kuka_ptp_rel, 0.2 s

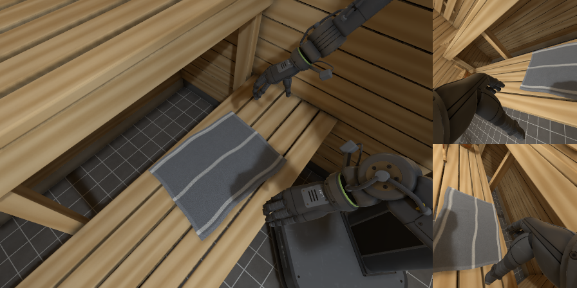R joints -28 49 -18 92 5 -18 47, 304 -378 252, 0 0 -100, 100 0 0, 81, tips 13 -10 103, 18 89 104, 3 90 105, -11 90 102, -24 88 86. L joints 12 11 -72 87 -22 -70 79, 346 -33 276, 0 0 -100, -100 0 0, 81, tips 13 10 103, 18 -89 104, 3 -89 105, -11 -90 102, -24 -88 86. Torso joints 837. Camera 520 92 756, -5 -52 -85, -100 8 1

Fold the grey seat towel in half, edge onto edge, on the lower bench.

R: PTP_REL {A1 0.00, A2 0.13, A3 -0.06, A4 0.02, A5 0.15, A6 0.02, A7 0.03}
L: PTP_REL {A1 0.01, A2 -0.04, A3 0.01, A4 0.08, A5 0.06, A6 -0.17, A7 -0.11}
L: SET_ring({ring_x 0.0, ring_y 1.0, ring_z 0.0})
